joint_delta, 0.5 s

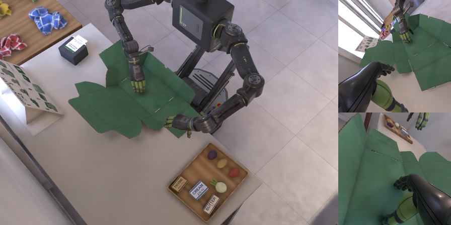R joints 69 41 -86 112 64 -49 12, 427 -41 796, 1 1 -100, 47 88 2, 83, tips 16 -4 124, 21 94 126, 4 93 125, -13 97 121, -28 97 106. L joints 98 62 -100 70 137 -71 -82, 527 350 928, 14 -11 -98, -18 97 -13, 96, tips 15 12 123, 22 -106 124, 4 -106 125, -13 -107 121, -27 -102 104. Torso joints 342. Base. Camera 1149 891 2506, -36 -35 -87, -72 70 1

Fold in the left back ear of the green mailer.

R481506493494488522493497t499504500i500500500m500502500r500500500l500501500 L500498500498500499500462t559409467i504468479m500460485r497473486l492488491 B500500500
